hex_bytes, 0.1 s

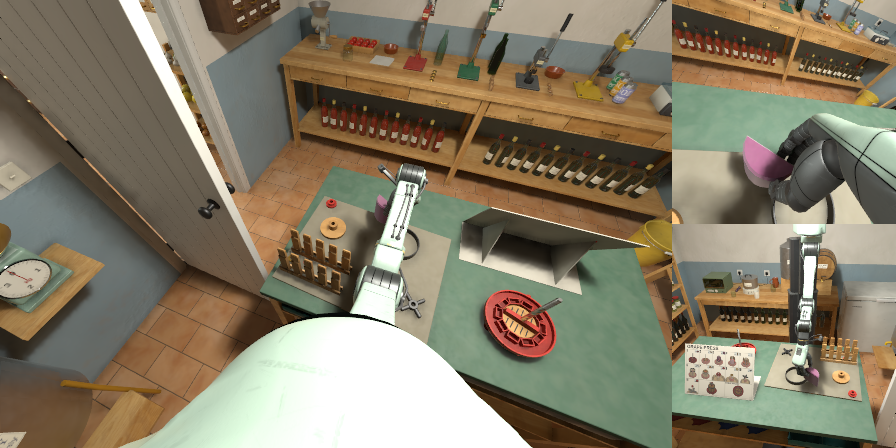R 208 765 631, -36 93 -3, 73 30 62, 28, tips 21 33 148, 31 80 150, 8 79 149, -13 51 67. Base. Camera 895, 0 80 59, 100 0 0

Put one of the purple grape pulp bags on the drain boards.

72C82C7917B886893CE28800800800800800800800800800800800800800800800
